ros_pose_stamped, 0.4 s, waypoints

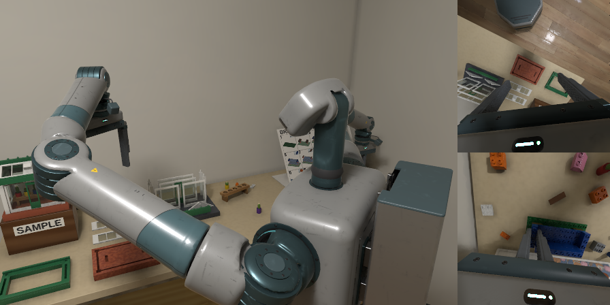R 193 -929 858, 0 0 -100, 56 83 0, 14. L 668 82 1164, 0 0 -100, 0 100 0, 128. Base. Camera -153 663 1561, 53 -78 -35, -83 -55 -2
right_pose: {position: {x: 0.1926, y: -0.9286, z: 0.8579}, orientation: {x: -0.291, y: -0.957, z: 0.000, w: 0.001}}
right_gripper: {position: 0.0145}
left_pose: {position: {x: 0.6677, y: 0.0816, z: 1.1639}, orientation: {x: 0.000, y: -1.000, z: -0.001, w: 0.001}}
left_gripper: {position: 0.1280}
base: {forward: 0.0000, left: 0.0000, turn_left: 0.000}

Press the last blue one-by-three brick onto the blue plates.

right_pose: {position: {x: 0.1948, y: -0.9300, z: 0.8544}, orientation: {x: -0.291, y: -0.957, z: 0.000, w: 0.000}}
right_gripper: {position: 0.0000}
left_pose: {position: {x: 0.6678, y: 0.0814, z: 1.1638}, orientation: {x: 0.000, y: -1.000, z: -0.001, w: 0.000}}
base: {forward: 0.0000, left: 0.0000, turn_left: 0.001}
